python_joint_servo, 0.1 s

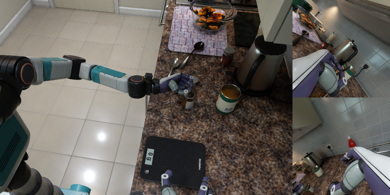R joints 100 52 -94 109 69 -21 101, 586 -28 247, 5 90 -42, 100 -6 0, 72, tips 15 4 122, 21 91 122, 4 91 123, -13 92 120, -28 92 103. L joints 7 50 -9 110 -23 -36 159, 604 380 107, 91 -41 -5, -41 -91 -2, 0, tips 18 -38 104, 19 -54 103, 6 -32 73, -8 -29 66, -17 -31 59. Torso joints 404. Camera 525 -251 824, -10 61 -78, 99 16 0
right.servo_j([1.743, 0.913, -1.646, 1.899, 1.211, -0.372, 1.757])
right.gripper.move(0.072)
right.move_thumb(0.015, 0.004, 0.122)
right.move_index(0.021, 0.091, 0.122)
right.move_middle(0.004, 0.091, 0.123)
right.move_ring(-0.013, 0.092, 0.120)
right.move_little(-0.028, 0.092, 0.103)
left.servo_j([0.123, 0.871, -0.164, 1.916, -0.408, -0.622, 2.773])
left.gripper.move(0.000)
left.move_thumb(0.018, -0.038, 0.104)
left.move_index(0.019, -0.054, 0.103)
left.move_middle(0.006, -0.032, 0.073)
left.move_ring(-0.008, -0.029, 0.066)
left.move_little(-0.017, -0.031, 0.059)
torso.move(0.404)

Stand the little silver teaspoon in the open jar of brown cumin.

right.servo_j([1.742, 0.913, -1.645, 1.900, 1.210, -0.372, 1.758])
right.move_thumb(0.015, 0.003, 0.122)
right.move_index(0.021, 0.090, 0.122)
right.move_middle(0.004, 0.090, 0.123)
left.servo_j([0.115, 0.848, -0.141, 1.916, -0.394, -0.611, 2.736])
left.move_thumb(0.018, -0.040, 0.102)
left.move_index(0.019, -0.053, 0.102)
left.move_ring(-0.009, -0.029, 0.064)
left.move_little(-0.016, -0.031, 0.060)
